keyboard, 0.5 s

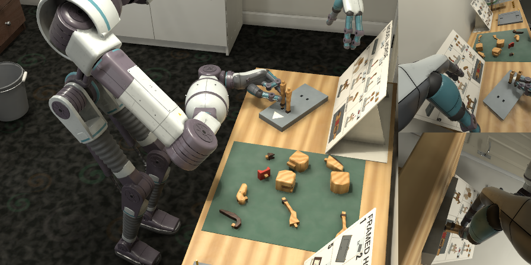R 190 1218 1550, 70 16 -70, 71 -18 68, 0, tips 21 46 153, 25 70 155, 9 56 78. L 398 1042 1650, -23 97 -1, -29 -6 96, 119, tips 21 14 152, 30 -130 154, 6 -130 154. Camera 1290, -5 66 75, 100 7 0

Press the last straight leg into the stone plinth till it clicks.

R> f8 w1
